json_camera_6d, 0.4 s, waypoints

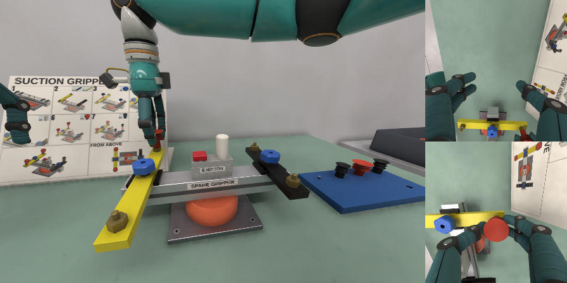R -133 -12 324, 0 94 34, -16 -34 93, 26, tips 0 -23 145, 12 19 146, -12 20 146. L -311 5 193, 0 94 34, -16 -34 93, 69, tips 0 44 145, 12 -43 147, -12 -43 147. Base. Head -24 20. Camera 228, 0 -94 -34
{"right": {"position": [-0.133, -0.012, 0.324], "rotation": [-0.987, 0.055, -0.150, -0.160, -0.338, 0.927], "gripper": 0.026, "thumb": [0.000, -0.023, 0.145], "index": [0.012, 0.019, 0.146], "middle": [-0.012, 0.020, 0.146]}, "left": {"position": [-0.311, 0.005, 0.193], "rotation": [-0.987, 0.055, -0.153, -0.163, -0.340, 0.926], "gripper": 0.069, "thumb": [0.000, 0.044, 0.145], "index": [0.012, -0.043, 0.147], "middle": [-0.012, -0.043, 0.147]}, "base": [0.000, 0.000, 0.000], "head": [-0.421, 0.350]}

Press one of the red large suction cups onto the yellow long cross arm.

{"right": {"position": [-0.133, -0.008, 0.326], "rotation": [-0.987, 0.054, -0.150, -0.160, -0.339, 0.927], "gripper": 0.010, "thumb": [0.000, 0.001, 0.135], "index": [0.012, 0.002, 0.139], "middle": [-0.012, 0.000, 0.139]}, "left": {"position": [-0.311, 0.005, 0.193], "rotation": [-0.987, 0.055, -0.153, -0.163, -0.339, 0.926], "gripper": 0.070, "thumb": [0.000, 0.044, 0.145], "index": [0.012, -0.043, 0.146], "middle": [-0.012, -0.043, 0.146]}, "base": [0.000, 0.000, 0.000], "head": [-0.420, 0.350]}
